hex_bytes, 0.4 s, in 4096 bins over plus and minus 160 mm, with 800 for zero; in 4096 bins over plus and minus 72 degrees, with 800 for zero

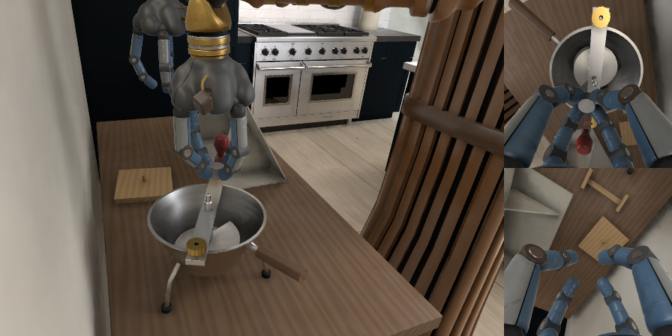R -184 230 851, 0 100 0, -99 0 -14, 50, tips 0 -35 179, 34 0 179, 0 35 179, -34 0 179. L -46 285 542, 5 100 0, -70 4 -71, 19, tips 0 19 178, 21 -1 179, 1 -20 180, -18 0 178. Camera 508, 3 47 88, 100 -6 0

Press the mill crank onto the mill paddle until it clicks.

8047FD7FE800800800BE68008008008008008008008008008008008007EB8AF7EA7F5806879FA58008008008008008007F3800800800800800
